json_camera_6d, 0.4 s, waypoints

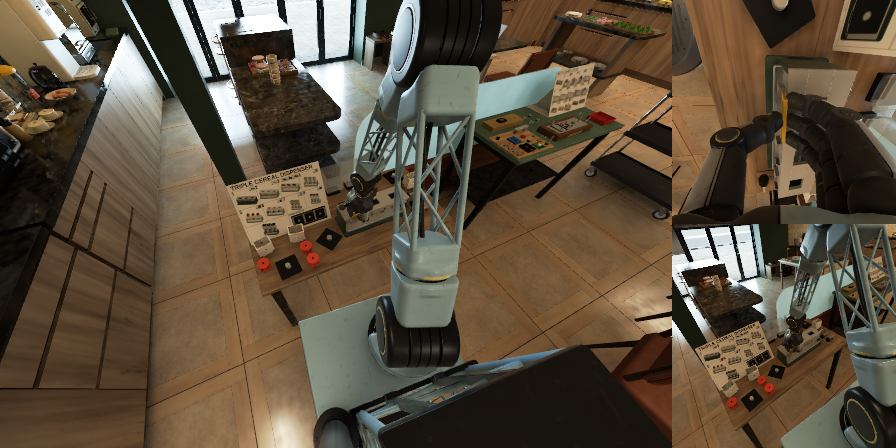R 103 -47 1027, 0 41 91, -41 -83 37, 0, tips 0 -12 175, 30 10 177, 0 11 178, -30 11 177. Base. Camera 938, 0 -60 -80
{"arm": {"position": [0.103, -0.047, 1.027], "rotation": [-0.911, 0.376, -0.168, -0.411, -0.831, 0.374], "gripper": 0.000, "thumb": [0.000, -0.012, 0.175], "index": [0.030, 0.010, 0.177], "middle": [0.000, 0.011, 0.178], "ring": [-0.030, 0.011, 0.177]}, "base": [0.000, 0.000, 0.000]}

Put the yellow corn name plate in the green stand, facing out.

{"arm": {"position": [0.102, -0.046, 1.030], "rotation": [-0.917, 0.340, -0.210, -0.399, -0.818, 0.414], "gripper": 0.000, "thumb": [0.000, 0.009, 0.165], "index": [0.030, -0.002, 0.172], "middle": [0.000, -0.003, 0.172], "ring": [-0.030, 0.001, 0.173]}, "base": [0.000, 0.000, 0.000]}
